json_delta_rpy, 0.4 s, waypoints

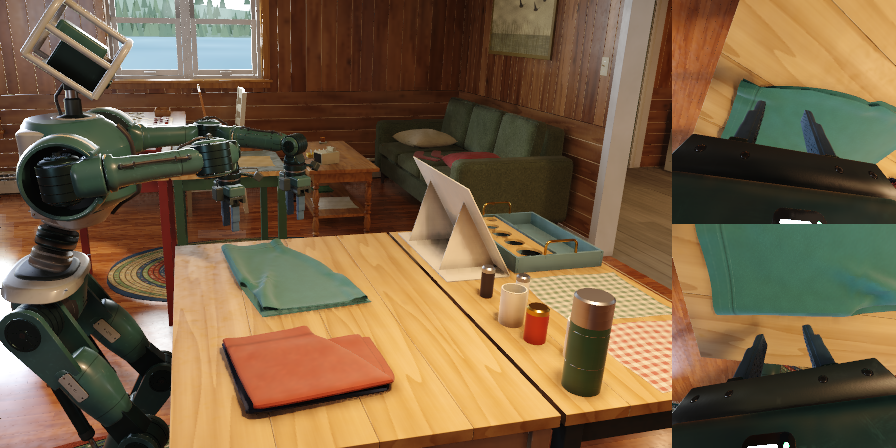R 380 140 914, 1 0 -100, 42 -91 0, 50. L 570 233 912, 0 0 -100, 42 -91 0, 50. Base. Camera 420 -1531 1462, 15 94 -31, 99 -15 1

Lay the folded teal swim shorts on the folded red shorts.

{"right": {"position": {"x": -0.3, "y": -0.4, "z": -0.2}, "rotation": {"roll": 0.1, "pitch": 0.0, "yaw": 0.5}}, "left": {"position": {"x": 0.6, "y": -0.8, "z": 0.0}, "rotation": {"roll": 0.1, "pitch": 0.0, "yaw": 0.0}}, "base": {"forward": 7.7, "left": -16.7, "turn_left": -11.4}}
